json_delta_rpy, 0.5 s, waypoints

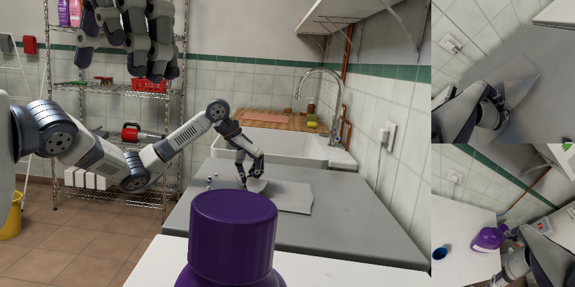R 537 72 1220, 0 0 -100, 100 0 0, 96, tips 15 -12 123, 21 106 124, 4 106 125, -13 107 122, -28 104 102. L 275 712 882, -1 -1 -100, -85 -52 1, 1, tips 17 -40 123, 20 -56 125, 5 -56 124, -12 -51 122, -28 -53 109. Base. Camera 803 -118 1228, -60 76 -24, 77 63 7

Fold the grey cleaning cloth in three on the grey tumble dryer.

{"left": {"position": {"x": 7.4, "y": 3.6, "z": 25.8}, "rotation": {"roll": -3.3, "pitch": 5.2, "yaw": -0.2}, "grip": 0.00, "thumb": {"thumb_x": 1.1, "thumb_y": -17.3, "thumb_z": -6.9}, "index": {"index_x": -0.4, "index_y": 11.4, "index_z": -4.2}, "middle": {"middle_x": 0.0, "middle_y": 5.7, "middle_z": -1.9}, "ring": {"ring_x": 0.0, "ring_y": 0.6, "ring_z": 0.0}, "little": {"little_x": 0.8, "little_y": 0.8, "little_z": 0.0}}, "base": {"forward": -0.1, "left": -0.1, "turn_left": 0.0}}
